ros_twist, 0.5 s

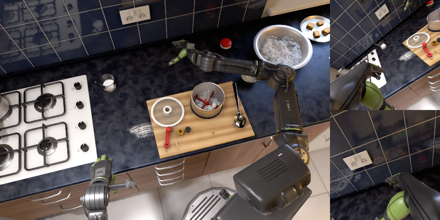R 716 -286 225, 66 48 -57, 59 -81 0, 96, tips 15 -12 123, 21 104 125, 4 106 125, -13 107 121, -28 104 102. L 459 282 250, 1 -4 -100, -86 50 -3, 96, tips 15 12 123, 21 -106 124, 4 -106 125, -13 -107 122, -28 -104 102. Base. Camera 117 276 1263, 35 -28 -89, -69 -72 -4

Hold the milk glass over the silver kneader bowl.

right_twist: {linear: {x: 0.001, y: 0.005, z: 0.001}, angular: {x: 0.00, y: 0.00, z: 0.00}}
right_gripper: {position: 0.096}
right_thumb: {thumb_x: 0.000, thumb_y: 0.000, thumb_z: 0.000}
right_index: {index_x: 0.000, index_y: 0.000, index_z: 0.000}
right_middle: {middle_x: 0.000, middle_y: 0.000, middle_z: 0.000}
right_ring: {ring_x: 0.000, ring_y: 0.000, ring_z: 0.000}
right_little: {little_x: 0.000, little_y: 0.000, little_z: 0.000}
left_twist: {linear: {x: 0.001, y: 0.005, z: -0.002}, angular: {x: 0.00, y: 0.00, z: 0.00}}
left_gripper: {position: 0.096}
left_thumb: {thumb_x: 0.000, thumb_y: 0.000, thumb_z: 0.000}
left_index: {index_x: 0.000, index_y: 0.000, index_z: 0.000}
left_middle: {middle_x: 0.000, middle_y: 0.000, middle_z: 0.000}
left_ring: {ring_x: 0.000, ring_y: 0.000, ring_z: 0.000}
left_little: {little_x: 0.000, little_y: 0.000, little_z: 0.000}
cmd_vel: {linear: {x: 0.136, y: 0.254}, angular: {z: 0.005}}
